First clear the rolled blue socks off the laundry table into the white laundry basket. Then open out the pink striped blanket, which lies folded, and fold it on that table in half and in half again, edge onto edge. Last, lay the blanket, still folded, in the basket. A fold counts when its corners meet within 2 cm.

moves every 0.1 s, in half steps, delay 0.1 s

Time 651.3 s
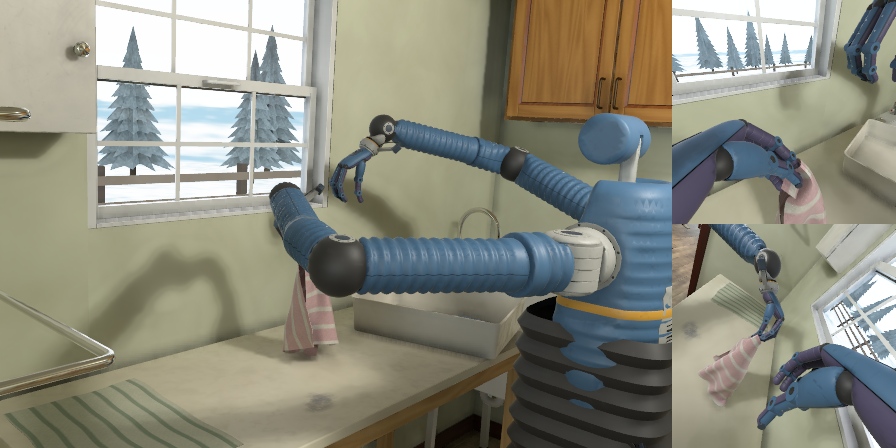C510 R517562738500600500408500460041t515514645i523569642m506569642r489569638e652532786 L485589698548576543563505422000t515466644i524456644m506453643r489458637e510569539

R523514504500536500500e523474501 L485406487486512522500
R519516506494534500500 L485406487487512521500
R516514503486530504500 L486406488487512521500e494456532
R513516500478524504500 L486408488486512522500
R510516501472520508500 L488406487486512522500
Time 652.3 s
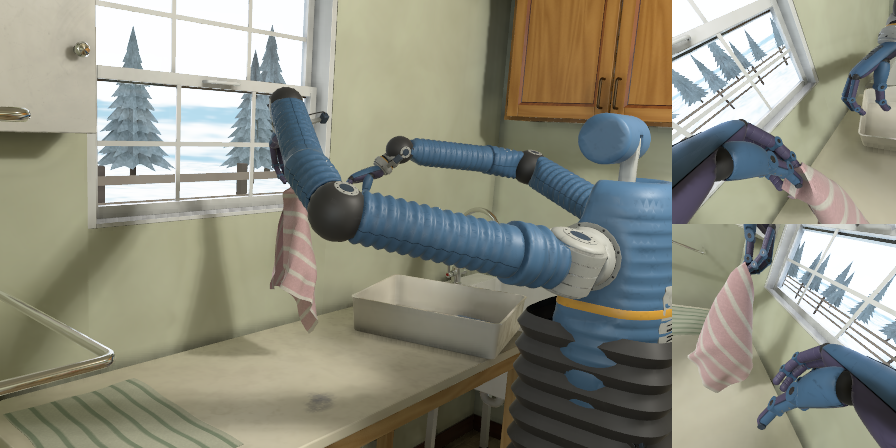C510 R521572736488594468401491509041t515514645i523569642m506569642r489569638e666534793 L474543689519597514542505409000t515466644i525456644m506453643r489458637e508546553

R492524488468520509500e505538512 L488412487486512522500
R491524487469518508500 L489418488486512519500
R490524484469518508500 L491428489488508516500
R488524484468520509500 L495444490491506513500
R489524482470520511500 L498460493494504510500
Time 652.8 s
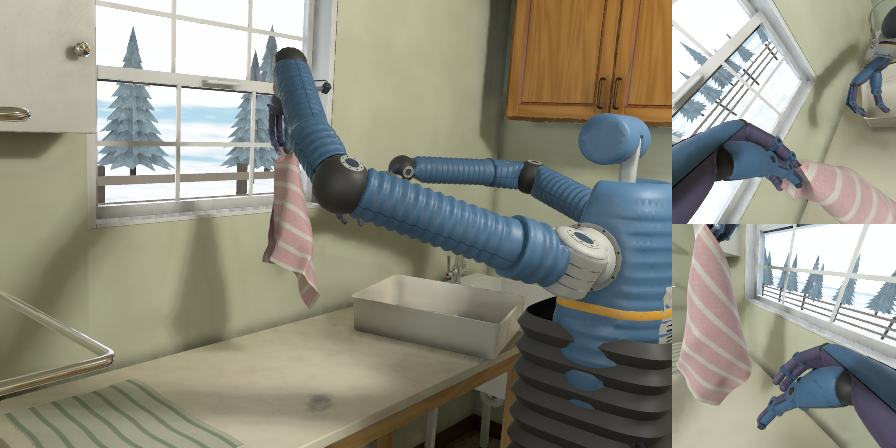C510 R517579732474580446405489529041t515514645i523569642m506569642r489569638e669543797 L469523685503600502534501406000t515466644i525456644m506453643r489458637e509534562

R489526482471520509500 L501474496496504507500
R487524481469520508500e492530503 L501486498
R489526480469520508500e489540504
R489526480469518508500e488560505
R490526481469518508500e485584505
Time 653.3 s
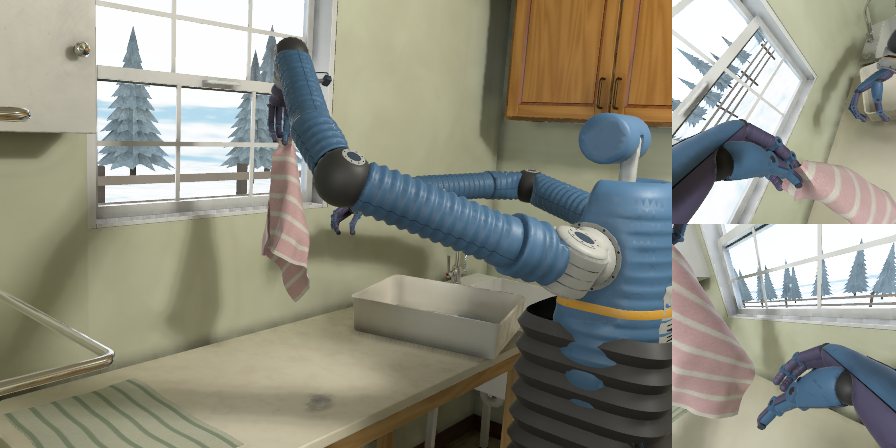C510 R512585726458561433413493548041t515514645i523569642m506569642r489569638e669551799 L468519684499600500531500405000t515466644i525456644m506453643r489458637e510531564

R490522484471518509500e488596505 L506496502
R492516485475516507500
R496512489482510506500
R499506492489506504500
hold
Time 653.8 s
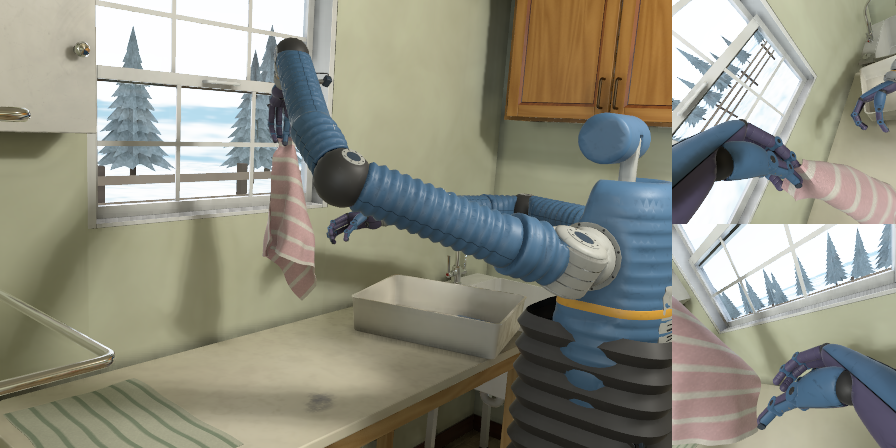C510 R508590722446543428420500560041t515514645i523569642m506569642r489569638e667571800 L468520684499600500531500405000t515466644i525456644m506453643r489458637e510531564

hold
hold
hold
hold
hold
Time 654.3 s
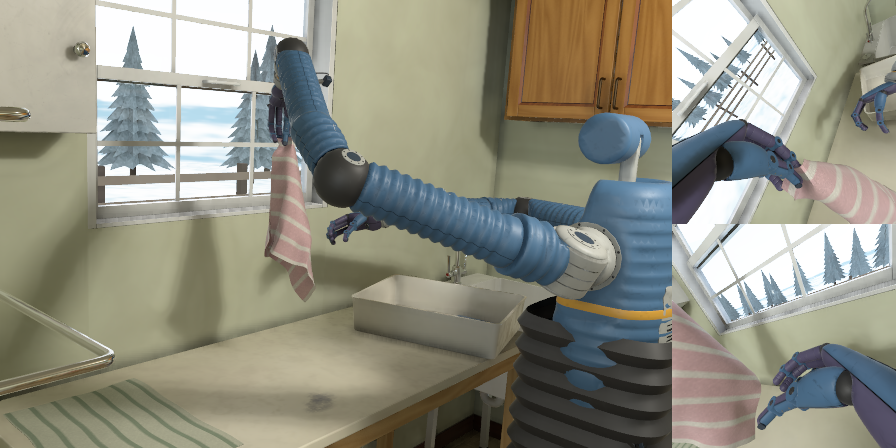C510 R508590722446542427420500560041t515514645i523569642m506569642r489569638e667574800 L468519684499600500531500405000t515466644i525456644m506453643r489458637e510531564

R502496501
L506496500
hold
hold
hold
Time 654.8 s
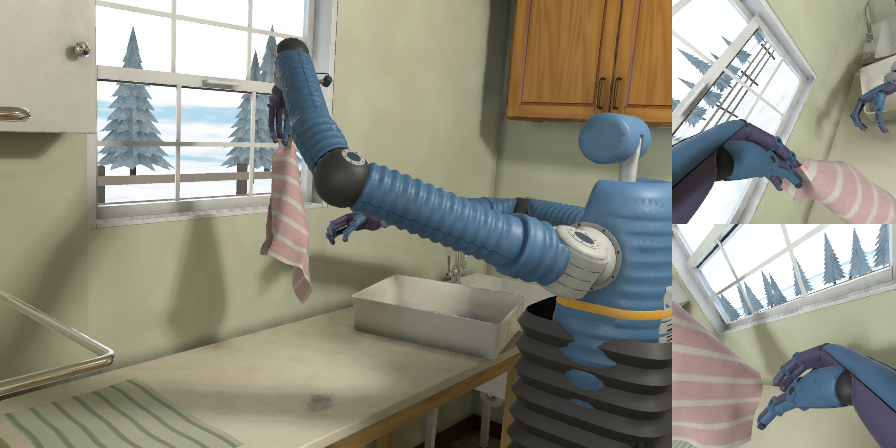C510 R508590722446542427420500560041t515514645i523569642m506569642r489569638e667574800 L468520684499600500531500405000t515466644i525456644m506453643r489458637e510531564

hold
hold
hold
hold
hold
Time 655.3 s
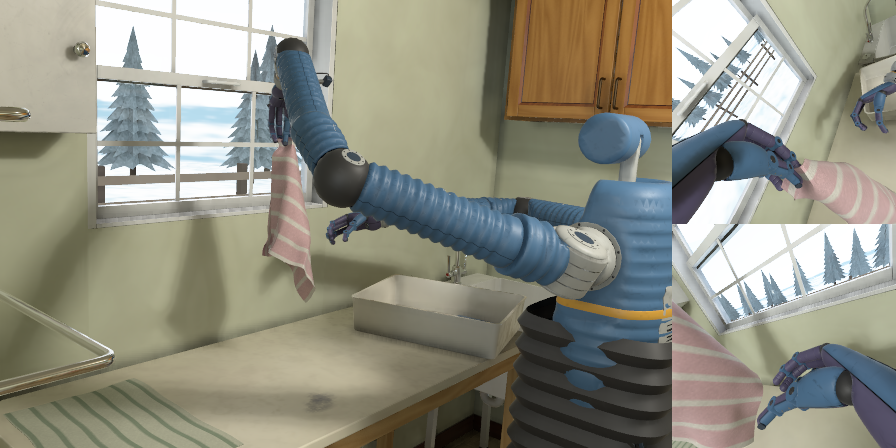C510 R508590722446542427420500560041t515514645i523569642m506569642r489569638e667574800 L468520684499600500531500405000t515466644i525456644m506453643r489458637e510531564

hold
hold
hold
hold
hold
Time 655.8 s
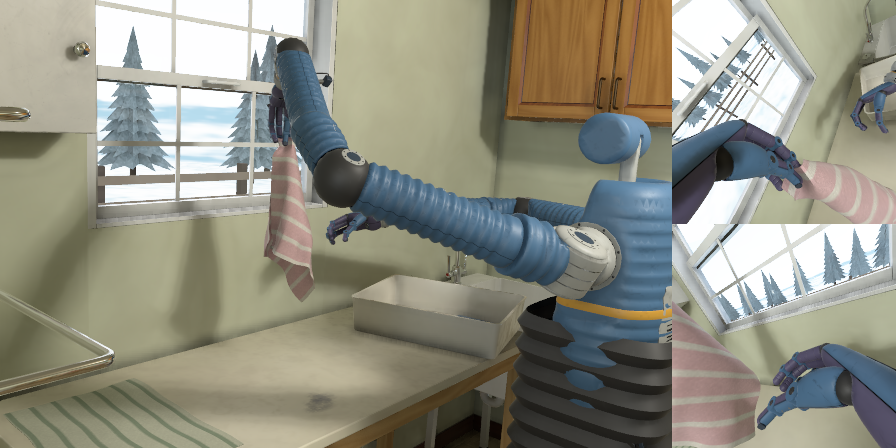C510 R508590722446542427420500560041t515514645i523569642m506569642r489569638e667574800 L468520684499600500531500405000t515466644i525456644m506453643r489458637e510531564

hold
hold
hold
hold
hold
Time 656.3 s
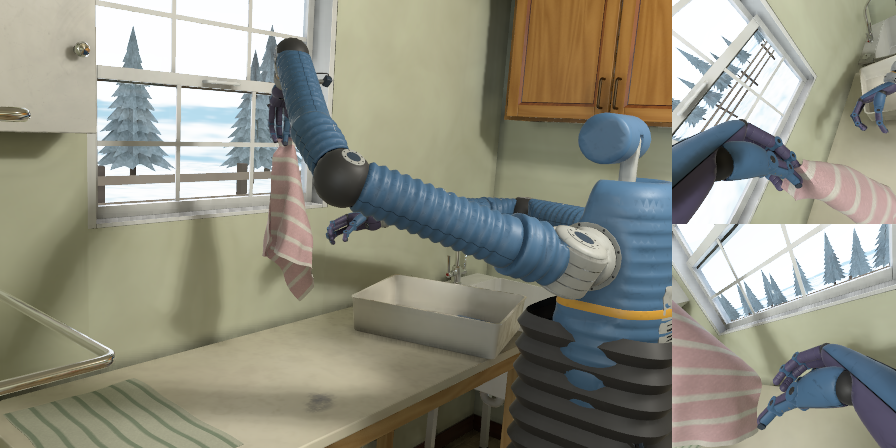C510 R508590722446542427420500560041t515514645i523569642m506569642r489569638e667574800 L468520684499600500531500405000t515466644i525456644m506453643r489458637e510531564

hold
hold
hold
hold
hold
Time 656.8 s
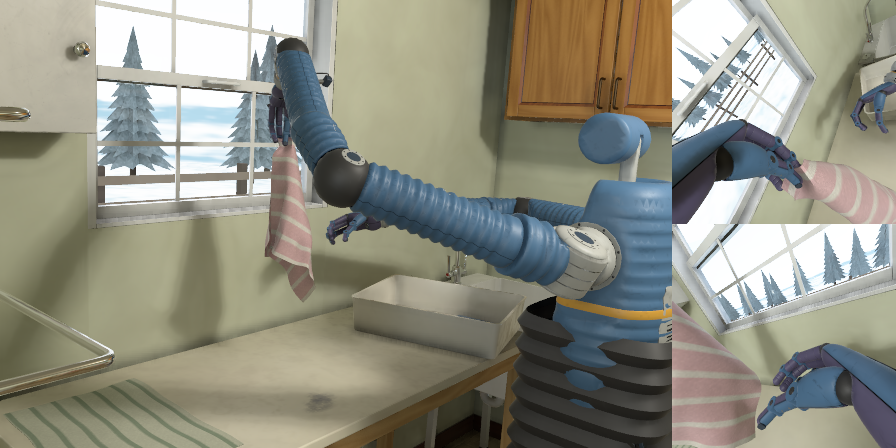C510 R508590722446542427420500560041t515514645i523569642m506569642r489569638e667574800 L468520684499600500531500405000t515466644i525456644m506453643r489458637e510531564

hold
hold
hold
hold
hold
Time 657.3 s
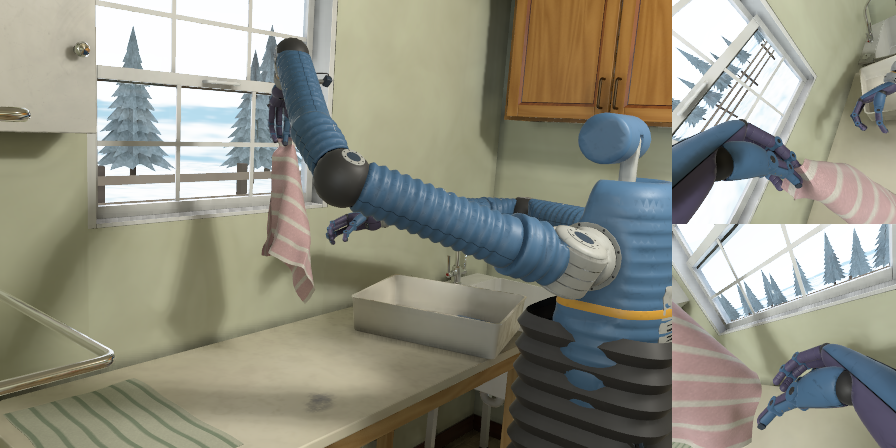C510 R508590722446542427420500560041t515514645i523569642m506569642r489569638e667574800 L468520684499600500531500405000t515466644i525456644m506453643r489458637e510531564

hold
hold
hold
hold
hold
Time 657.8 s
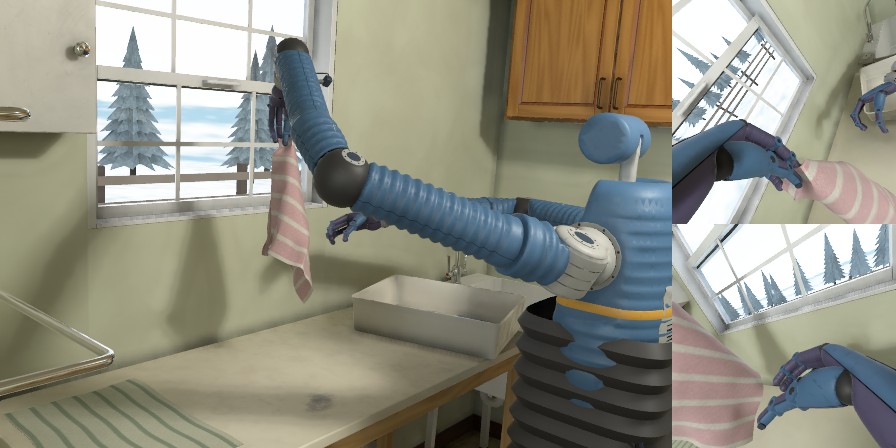C510 R508590722446542427420500560041t515514645i523569642m506569642r489569638e667574800 L468520684499600500531500405000t515466644i525456644m506453643r489458637e510531564

hold
hold
hold
hold
hold
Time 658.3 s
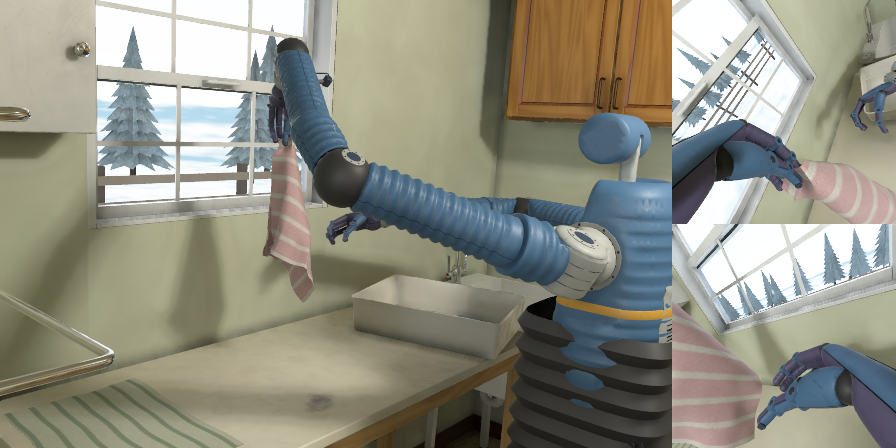C510 R508590722446542427420500560041t515514645i523569642m506569642r489569638e667574800 L468520684499600500531500405000t515466644i525456644m506453643r489458637e510531564

hold
hold
hold
hold
hold
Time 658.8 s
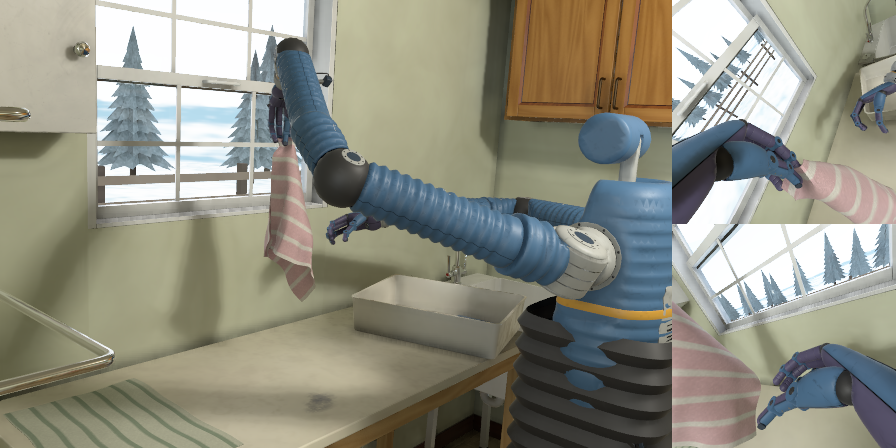C510 R508590722446542427420500560041t515514645i523569642m506569642r489569638e667574800 L468520684499600500531500405000t515466644i525456644m506453643r489458637e510531564

hold
hold
hold
hold
hold
hold
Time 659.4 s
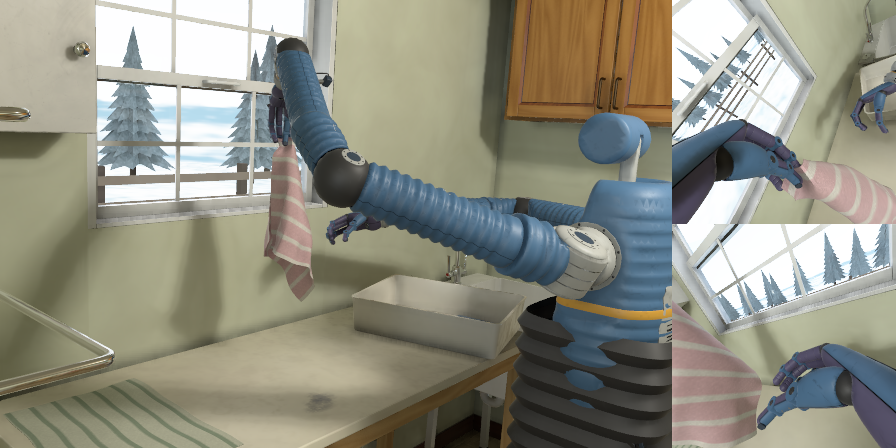C510 R508590722446542427420500560041t515514645i523569642m506569642r489569638e667574800 L468520684499600500531500405000t515466644i525456644m506453643r489458637e510531564

hold
L506496502500506500500
L506498502497514500500
L506498502494520500500
L507498501494524500500
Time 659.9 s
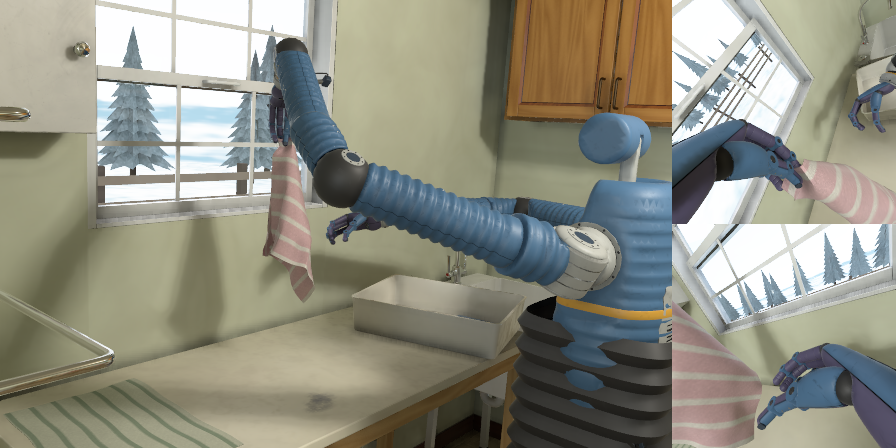C510 R508590722446542427420500560041t515514645i523569642m506569642r489569638e667574800 L468520684499600499527500404000t515466644i525456644m506453643r489458637e509532565

L507498501494528500500
L507502501493532502500e496500526
L507502501492536501500
L509502502492536501500
L507502504492536501500
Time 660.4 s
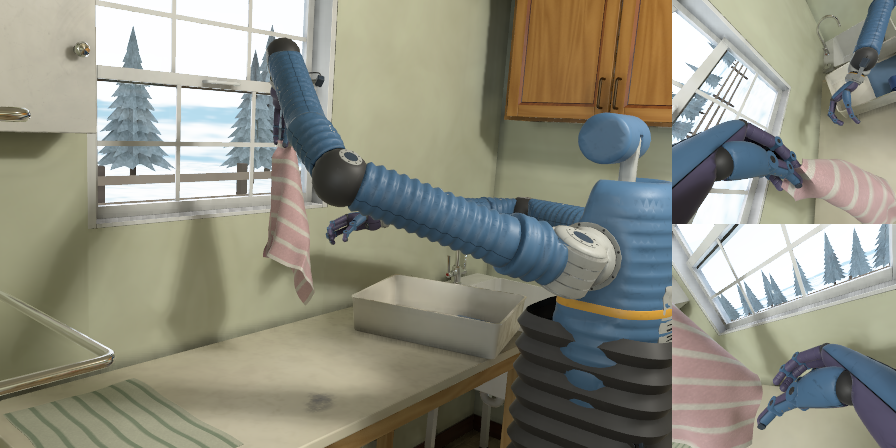C510 R508590722446542427420500560041t515514645i523569642m506569642r489569638e667574800 L469521684498600494500494400000t515466644i524456644m506453643r489458637e509532570

L507502501492538501500
L509500502492538501500
L509502502492538501500e500498537
L509502502492538501500e500494540
L510500501490536502500
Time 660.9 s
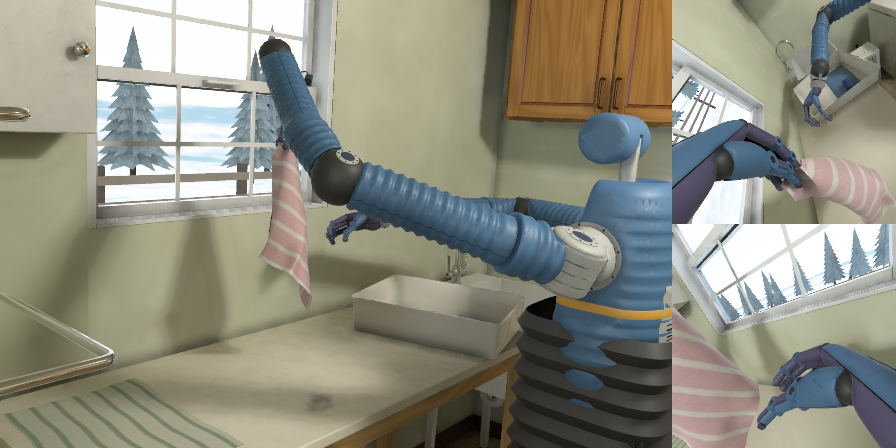C510 R508590722446542427420500560041t515514645i523569642m506569642r489569638e667574800 L469523684494599488467486407000t514466644i524456643m506453643r489458637e508532578

L510502501490536505500
L509502502491536508500
L509502502491536511500
L510500501492536512500e503492524
L513500500492536512500e508478515
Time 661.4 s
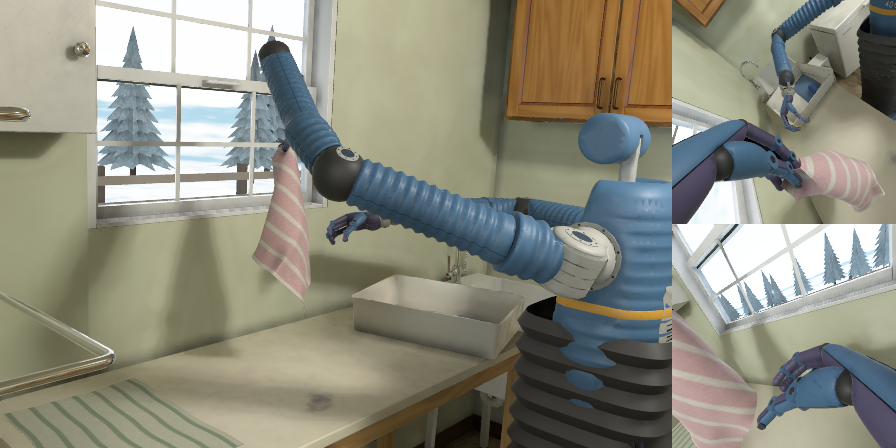C510 R508590722446542427420500560041t515514645i523569642m506569642r489569638e667574800 L470524684484597484439477424000t514466644i524456643m506453643r489458637e508531585

L511500499491534511500e511472512
L511502499491534511500e512470508
L511502499491536511500e515462505
L511502499491536513500e517458502
L510500501492536512500e518460500
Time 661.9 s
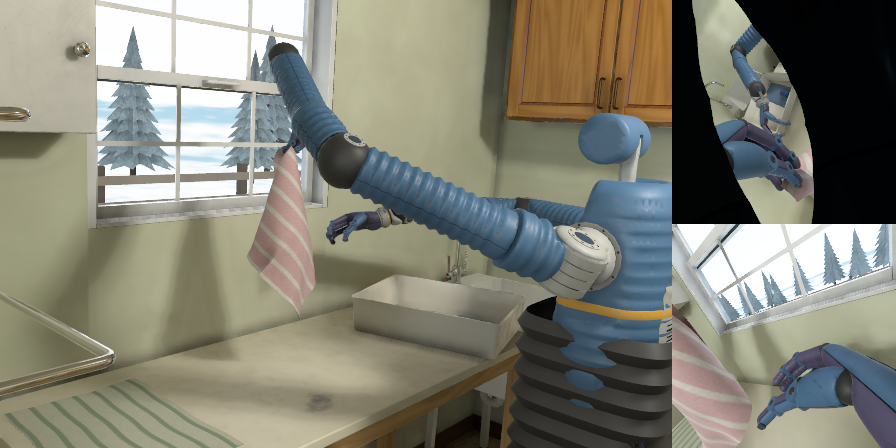C510 R508590722446542427420500560041t515514645i523569642m506569642r489569638e667574800 L471526684468594484421465450000t514466644i524456643m506453643r489458637e511523585

L510502498492536512500e513466506
L510500498492534512500e516466503
R503498500 L510502498494534510500e516468500
L510500498496536510500e514474496
L508500497499538510500e507486492
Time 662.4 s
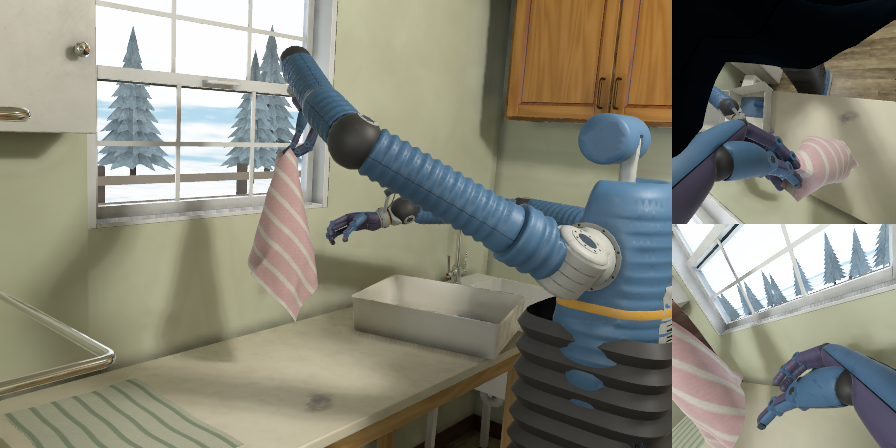C510 R508590722446542427420500560041t515514645i523569642m506569642r489569638e667574800 L472527684454589491414454480000t514466644i524456643m506453643r489458637e516513583

L510502495502538510500
L508500497502536510500
L508502497501536508500
L508502497501536508500
L508500497502536510500e496510486
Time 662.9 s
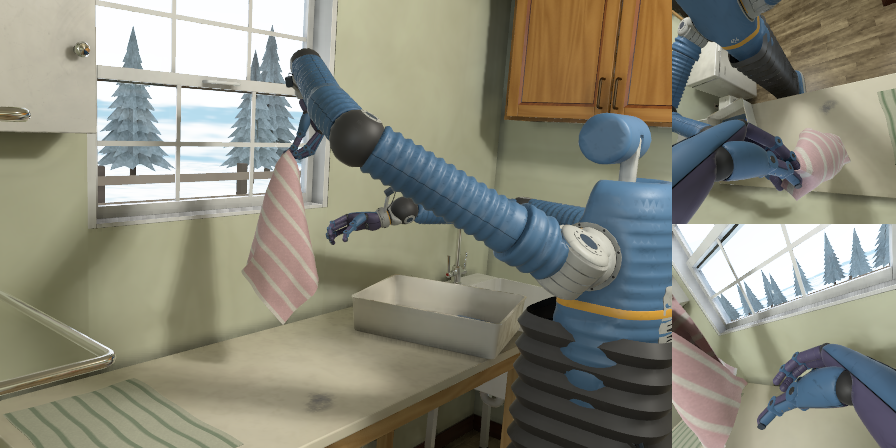C510 R508590722446542427420500560041t515514645i523569642m506569642r489569638e667574799 L472528684447584508416446509000t514466644i524456643m506453643r489458637e516512578

L508500497502536510500e499508483
L508500494502536510500e496510483
L507500495501534508500e495514488
L505500497502530507500e495512490
L504500498500526506500
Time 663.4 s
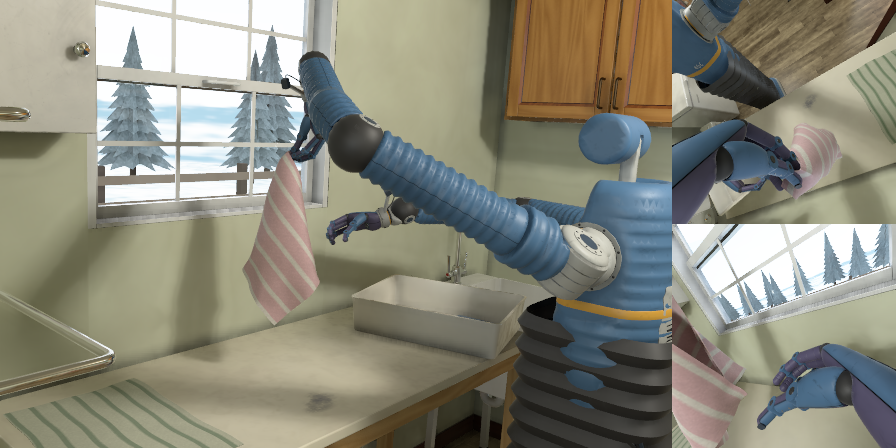C510 R508590722445542427420500560041t515514645i523569642m506569642r489569638e667574800 L473529684445579528428439534000t514466644i524456643m506453643r489458637e515515572

L504498498500520506500
L506498500502516504500
L507498498500512503500
L506496500500506503500
hold
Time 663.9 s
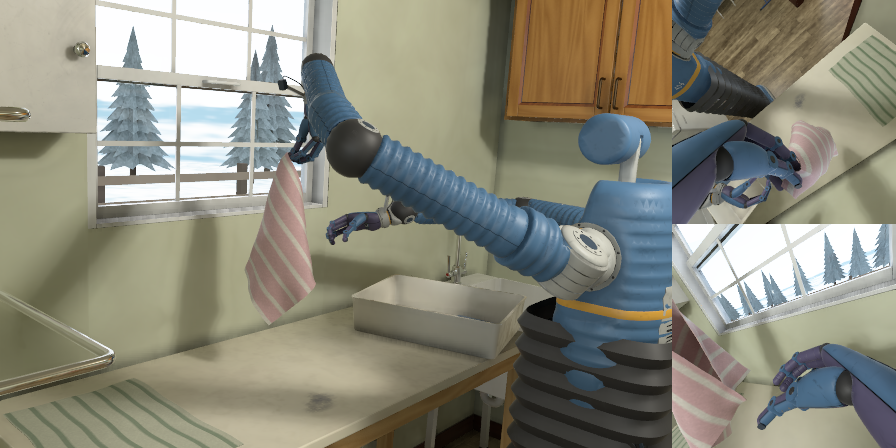C510 R508590722446542427420500560041t515514645i523569642m506569642r489569638e667574800 L474530684448577538438436545000t514466644i524456643m506453643r489458637e515517569

hold
hold
L504496498
hold
hold
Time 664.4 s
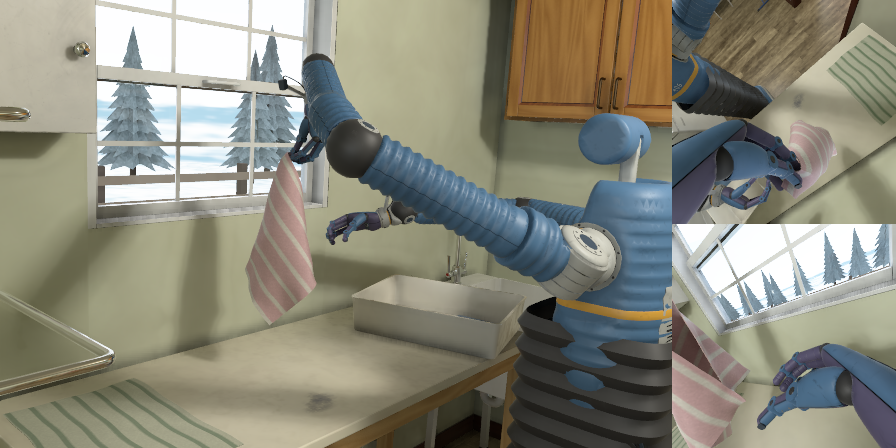C510 R508590722446542427420500560041t515514645i523569642m506569642r489569638e667574800 L474530684448576538439435545000t514466644i524456643m506453643r489458637e515517569

hold
hold
hold
hold
hold
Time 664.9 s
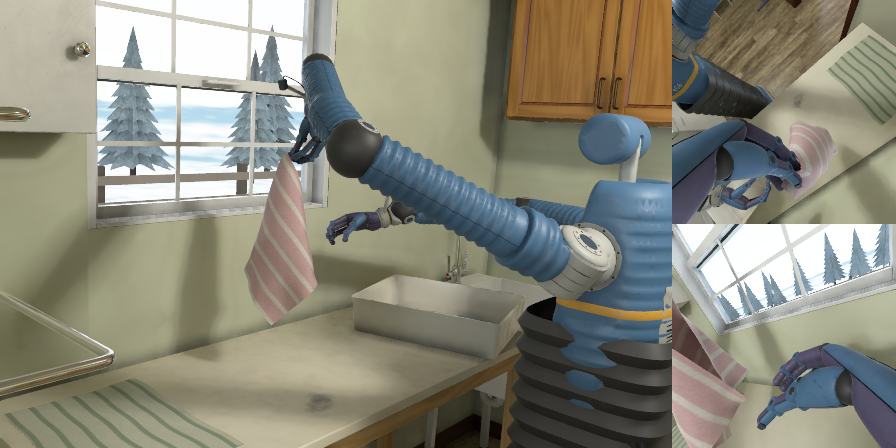C510 R508590722446542427420500560041t515514645i523569642m506569642r489569638e667574800 L474530684448576538439435545000t514466644i524456643m506453643r489458637e515517568

hold
hold
hold
hold
hold
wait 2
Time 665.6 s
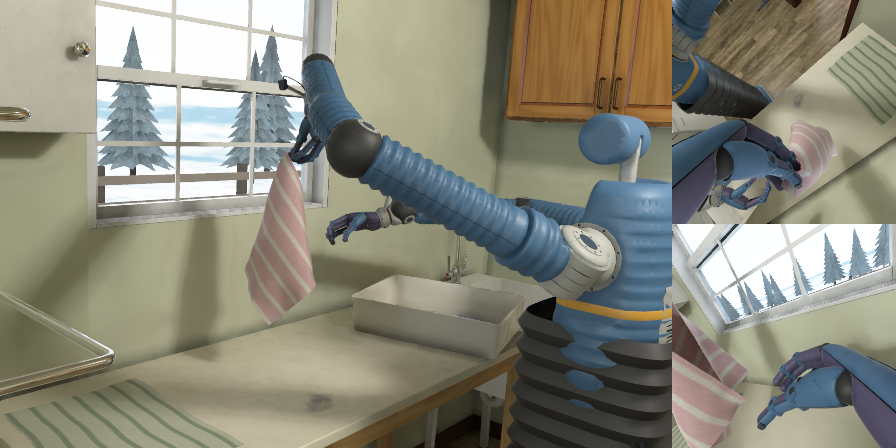C510 R508590722446542427420500560041t515514645i523569642m506569642r489569638e667574800 L474530684448576538439435545000t514466644i524456643m506453643r489458637e515517568

hold
hold
hold
hold
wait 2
R495502496500492500500 L507496498500506500500
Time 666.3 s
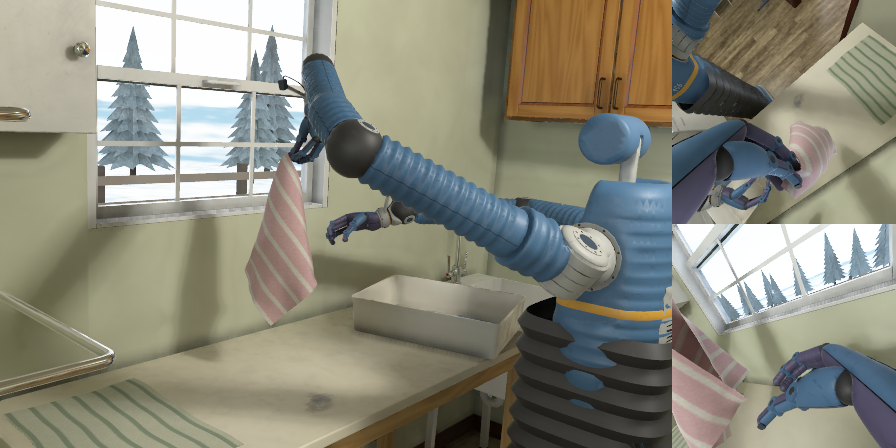C510 R508590722446542427420500560041t515514645i523569642m506569642r489569638e667574800 L474530684448576538439435545000t514466644i524456643m506453643r489458637e515517568

R487508494497486500500 L511496494500512500500
R482510493496484502500 L509496492500512500500
R484512494496484502500 L508496494500510500500
R487510494497482500500e472432484 L510494495500508500500
R487508497499484502500e470442482 L510494495500508500500
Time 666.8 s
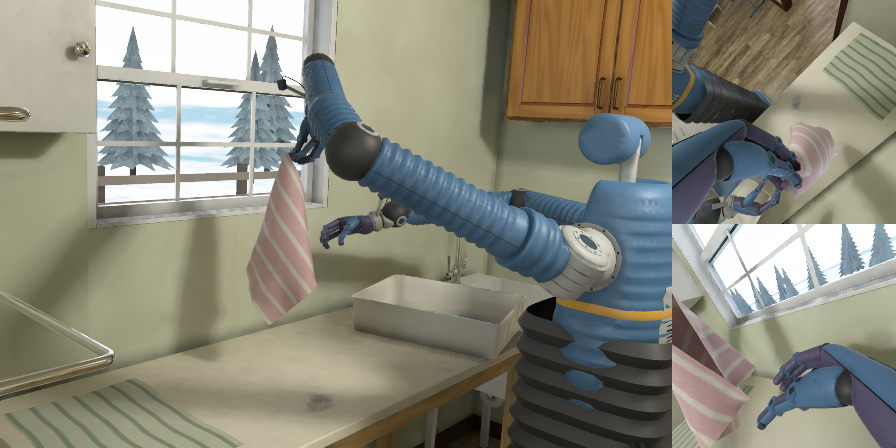C510 R504593720455540420413501549041t515514645i523569642m506569642r489569638e663567798 L475530683452576543443435550000t514466644i524456643m506453643r489458637e515518567

R483508498497488503500e466494484 L511494494500510500500
R481510494497486503500e470562492 L511496494500510500500
R482514490497482500500e471608491 L510498495500510500500
R482510493496480502500e471626485 L508494494500512500500
R477518490495476503500e454650468 L511496491499516502500
